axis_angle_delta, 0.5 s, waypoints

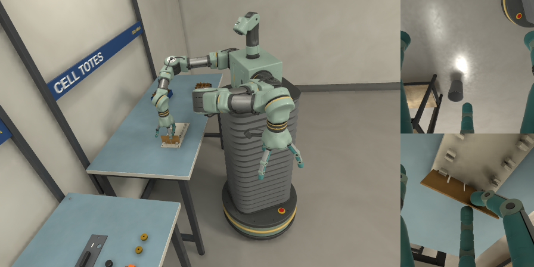R 524 -57 69, -1 0 -100, -90 44 0, 60, tips 0 -87 145, 12 7 147, -12 6 146. L 195 578 302, 0 0 -100, 0 -100 0, 142, tips 0 82 147, 71 -41 147, -71 -41 147. Base. Camera 515 1156 934, -11 -80 -59, -96 24 -14

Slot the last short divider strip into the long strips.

right rotation: 0.36 -0.59 -0.72 0.7; gripper: 3.8; thumb: 0.0 0.0 0.0; index: -1.1 -0.6 -0.6; middle: 1.0 -0.5 -0.4
left position: 0.0 -0.1 0.0; rotation: 0.51 -0.86 0.09 0.1
base: 0.0 0.0 0.0
